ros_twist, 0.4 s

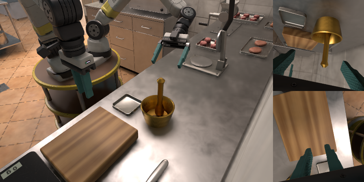R 581 -320 212, 0 0 -100, -100 0 0, 31. L 676 35 193, 16 -86 -48, 99 15 7, 110. Camera 1033 -568 578, -53 59 -61, 77 64 -4

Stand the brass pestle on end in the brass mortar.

right_twist: {linear: {x: 0.000, y: 0.000, z: 0.000}, angular: {x: 0.00, y: 0.00, z: 0.00}}
right_gripper: {position: 0.031}
left_twist: {linear: {x: -0.051, y: 0.027, z: 0.097}, angular: {x: 0.33, y: 0.00, z: 0.00}}
left_gripper: {position: 0.110}
